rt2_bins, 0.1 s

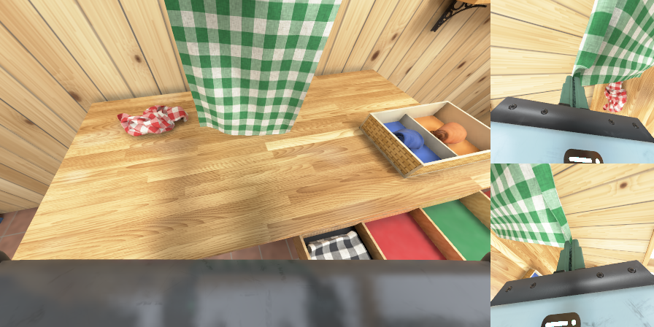R 606 -164 1297, 86 1 -51, 51 0 86, 2. L 610 130 1296, 86 0 -50, -50 0 -86, 2. Base. Head 0 55. Camera 203 0 1247, 57 0 -82, 0 -100 0

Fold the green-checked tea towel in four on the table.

0 128 128 128 128 128 128 254 128 128 128 128 128 128 255 128 128 128 128 128
